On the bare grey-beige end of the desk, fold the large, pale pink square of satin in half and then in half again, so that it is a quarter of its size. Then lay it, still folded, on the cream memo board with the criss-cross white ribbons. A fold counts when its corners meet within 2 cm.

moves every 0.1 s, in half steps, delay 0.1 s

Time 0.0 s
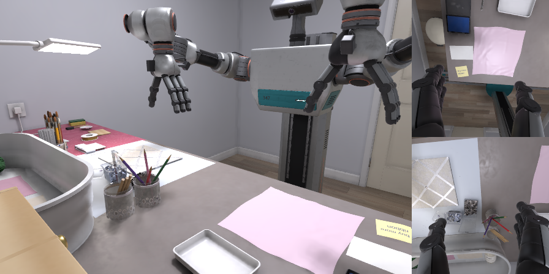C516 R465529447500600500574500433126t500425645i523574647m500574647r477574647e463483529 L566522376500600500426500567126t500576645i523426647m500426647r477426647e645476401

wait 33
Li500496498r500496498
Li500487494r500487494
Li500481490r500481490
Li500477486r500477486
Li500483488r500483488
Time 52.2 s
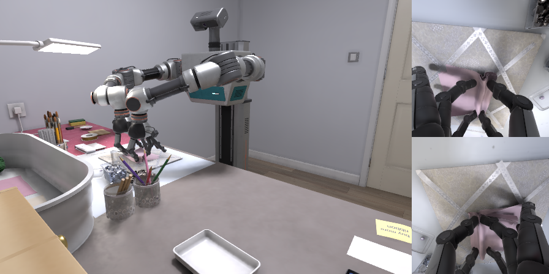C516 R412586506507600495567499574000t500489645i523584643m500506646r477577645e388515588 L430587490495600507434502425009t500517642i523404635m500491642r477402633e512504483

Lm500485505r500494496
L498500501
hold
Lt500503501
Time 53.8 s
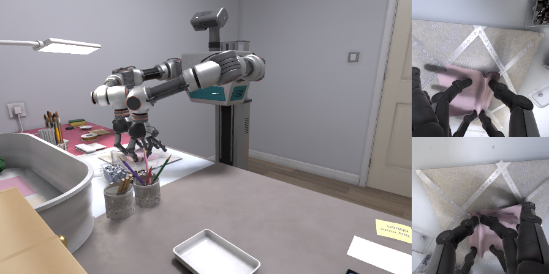C516 R412586506507600495567499574000t500489645i523584643m500506646r477577645e388515588 L430587490492600503434497425030t500525645i523398629m500477646r477399631e513503482

hold
Lt500501500
hold
L500504500
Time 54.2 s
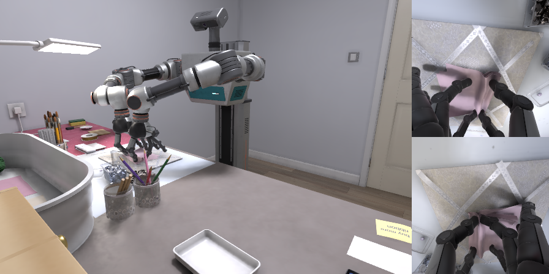C516 R412586506507600495567499574000t500489645i523584643m500506646r477577645e388515588 L430587490492600503434497425031t500526646i523398629m500477646r477399631e513502482

Lt500502500m500499501
L499502503t500506499m500494501
Lt500506499m500493501
L499504506m500493501
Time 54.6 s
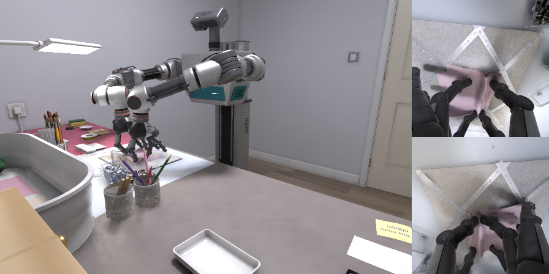C516 R412586506507600495567499574000t500489645i523584643m500506646r477577645e388515588 L430587490492600503434497425035t500528645i523398629m500476646r477399631e513502482

L500504507t500501500m500493501
L501502509t500499500m500493501
L501502509m500493501e498492501
L500504507
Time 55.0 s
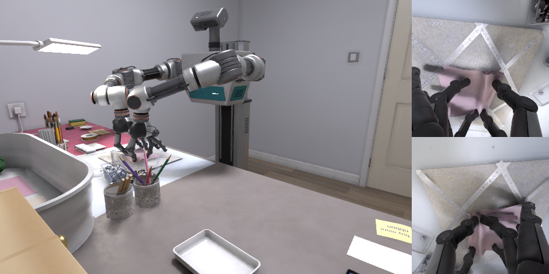C516 R412586506507600495567499574000t500489645i523584643m500506646r477577645e388515588 L430587492492600503434497425041t500531645i523398629m500472646r477399631e513501482

L500504507
hold
hold
hold
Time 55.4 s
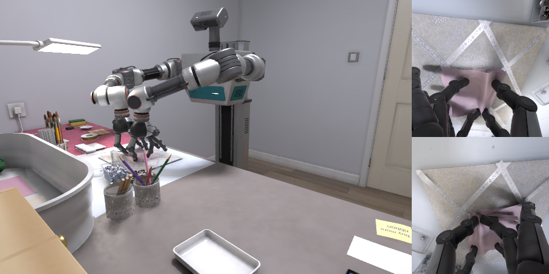C516 R412586506507600495567499574000t500489645i523584643m500506646r477577645e388515588 L430587492492600503434497425041t500530645i523398629m500472646r477399631e513501482

Ri500505497
Rt500523487m500468478r500504499
Rt500508494i500510493m500487491r500510495 Lt500499500m500499501r500499499
Rt500492499i500513490m500510499r500517491 Lt500496499i500501502m500506499r500500499
